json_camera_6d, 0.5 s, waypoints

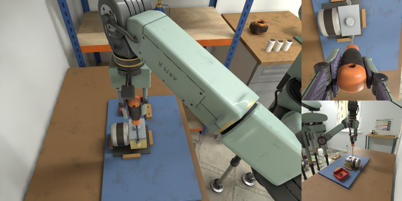R -42 20 502, 0 69 73, 100 0 -1, 31. Camera 632, 0 -69 -73
{"arm": {"position": [-0.042, 0.020, 0.502], "rotation": [0.007, -0.727, 0.686, 1.000, 0.004, -0.006], "gripper": 0.031}}

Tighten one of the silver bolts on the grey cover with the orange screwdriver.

{"arm": {"position": [-0.045, 0.020, 0.506], "rotation": [0.697, -0.525, 0.489, 0.717, 0.507, -0.478], "gripper": 0.020}}
